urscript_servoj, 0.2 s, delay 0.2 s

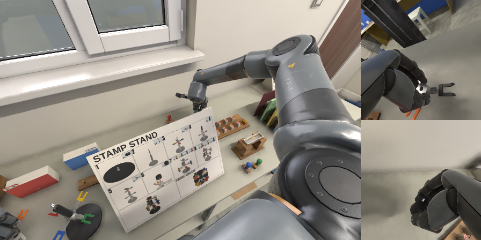R joints 87 70 -117 76 -112 50 -84, 615 -433 56, 1 0 -100, 58 -81 0, 21, tips 17 28 123, 25 67 124, 6 65 124, -14 43 57. L joints 80 70 -123 66 -39 86 18, 453 383 53, -4 -3 -100, 87 49 -5, 17, tips 17 -29 123, 25 -63 124, 6 -62 124, -14 -42 56. Torso joints 616. Base. Camera 121 -40 622, 61 -35 -72, -49 -87 0
servoj([1.5187, 1.2223, -2.0431, 1.3330, -1.9516, 0.8674, -1.4604]) # right
rq_move(199) # right
set_thumb([0.017, 0.028, 0.123]) # right
set_index([0.025, 0.067, 0.124]) # right
set_middle([0.006, 0.065, 0.124]) # right
set_ring([-0.014, 0.043, 0.057]) # right
servoj([1.3903, 1.2258, -2.1493, 1.1577, -0.6748, 1.4978, 0.3203]) # left
rq_move(210) # left
set_thumb([0.017, -0.029, 0.123]) # left
set_index([0.025, -0.063, 0.124]) # left
set_middle([0.006, -0.062, 0.124]) # left
set_ring([-0.014, -0.042, 0.056]) # left
set_torso([0.616])
set_base([0.000, 0.000, 0.0000])

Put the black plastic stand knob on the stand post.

servoj([1.6367, 1.2950, -2.0588, 1.4140, -1.9040, 0.9425, -1.5183]) # right
rq_move(238) # right
set_thumb([0.019, 0.042, 0.119]) # right
set_index([0.024, 0.060, 0.123]) # right
set_middle([0.006, 0.058, 0.121]) # right
set_ring([-0.013, 0.043, 0.057]) # right
servoj([1.4922, 1.2691, -2.1320, 1.2262, -0.7933, 1.6024, 0.2744]) # left
rq_move(249) # left
set_thumb([0.018, -0.043, 0.119]) # left
set_index([0.024, -0.056, 0.122]) # left
set_middle([0.006, -0.055, 0.121]) # left
set_ring([-0.013, -0.042, 0.056]) # left
set_torso([0.613])
